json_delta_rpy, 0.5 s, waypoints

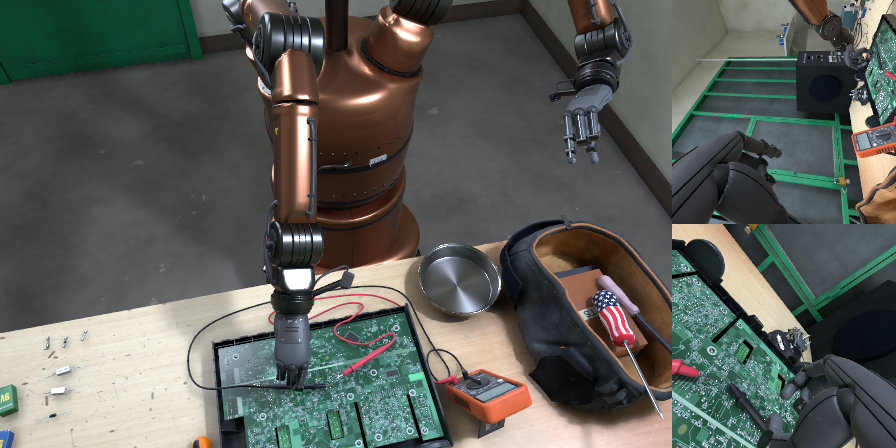R 715 -220 67, 15 -9 -98, 96 -21 16, 9, tips 14 24 91, 15 54 92, 5 37 62, -8 34 56. L 552 266 286, 79 -7 -62, -35 77 -53, 61, tips 12 10 103, 13 -89 104, 6 -37 62, -8 -34 55. Camera 1043 -228 895, -59 12 -80, 21 98 0

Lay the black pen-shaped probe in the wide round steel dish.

{"right": {"position": {"x": 9.5, "y": -12.8, "z": -27.7}, "rotation": {"roll": 0.0, "pitch": -0.1, "yaw": 0.5}, "thumb": {"thumb_x": -0.1, "thumb_y": -0.1, "thumb_z": 0.0}, "index": {"index_x": -0.4, "index_y": -0.1, "index_z": -0.3}, "middle": {"middle_x": 0.0, "middle_y": 0.1, "middle_z": 0.0}, "ring": {"ring_x": 0.0, "ring_y": -0.2, "ring_z": 0.4}}, "left": {"position": {"x": 0.4, "y": 0.1, "z": -0.4}, "rotation": {"roll": -0.1, "pitch": -0.5, "yaw": 0.0}, "thumb": {"thumb_x": 0.0, "thumb_y": 0.1, "thumb_z": 0.0}, "index": {"index_x": 0.0, "index_y": -0.3, "index_z": 0.1}, "middle": {"middle_x": 0.0, "middle_y": 0.0, "middle_z": 0.1}, "ring": {"ring_x": 0.0, "ring_y": -0.1, "ring_z": -0.5}}}
